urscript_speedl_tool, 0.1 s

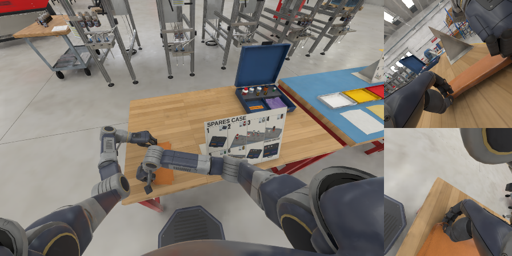R -198 665 195, 24 97 4, -97 24 -3, 0, tips 15 42 123, 23 55 125, 7 54 124, -10 43 56, -22 41 51. L -228 664 380, 40 91 6, -90 40 -15, 0, tips 16 -43 122, 23 -56 125, 5 -54 124, -10 -43 56, -22 -42 51. Base. Head -8 52. Camera 690, 0 79 61, 100 0 0

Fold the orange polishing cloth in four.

speedl(in_tool([-0.003, -0.002, 0.009, -0.12, 0.05, 0.04]), a=5) # right
rq_move(255) # right
set_thumb([0.000, 0.000, 0.000]) # right
set_index([0.000, 0.000, 0.000]) # right
set_middle([0.000, 0.000, 0.000]) # right
set_ring([0.000, 0.000, 0.000]) # right
set_little([0.000, 0.000, 0.000]) # right
speedl(in_tool([0.000, 0.000, 0.000, 0.00, 0.00, 0.00]), a=5) # left
rq_move(254) # left
set_thumb([0.000, 0.000, 0.000]) # left
set_index([0.000, 0.000, 0.000]) # left
set_middle([0.000, 0.000, 0.000]) # left
set_ring([0.000, 0.000, 0.000]) # left
set_little([0.000, 0.000, 0.000]) # left
set_base([0.000, 0.000, 0.00])
set_head([0.00, 0.00])
